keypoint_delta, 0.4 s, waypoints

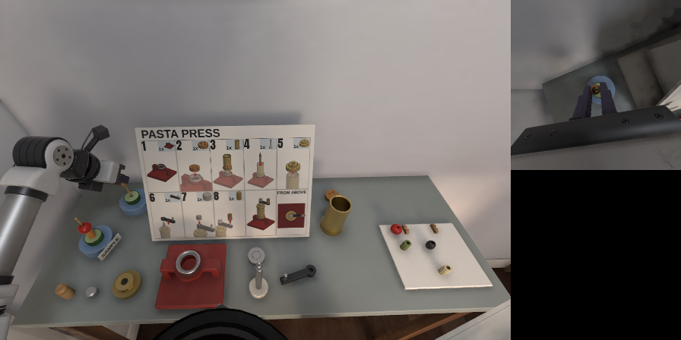R -359 496 434, 7 86 50, 99 0 -14, 16. Base. Camera 1437, 0 73 68, 100 0 0

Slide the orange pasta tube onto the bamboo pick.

R500519501505500499496500500 B500500500
